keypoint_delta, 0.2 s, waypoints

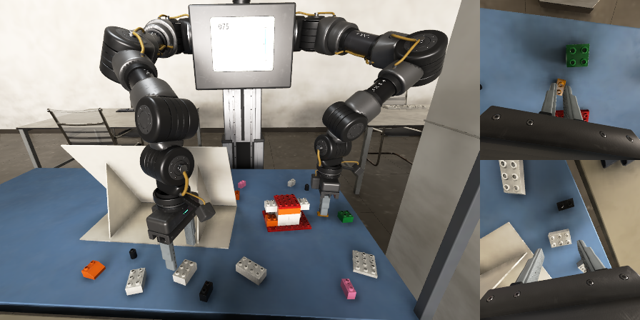R -135 365 372, 0 100 0, -35 0 -94, 62. L 250 414 584, 0 100 0, -18 0 -98, 13. Base. Camera 436, -1 38 92, 100 2 0

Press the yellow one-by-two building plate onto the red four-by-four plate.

R500500500 L500502500500500501500500501 B500500500
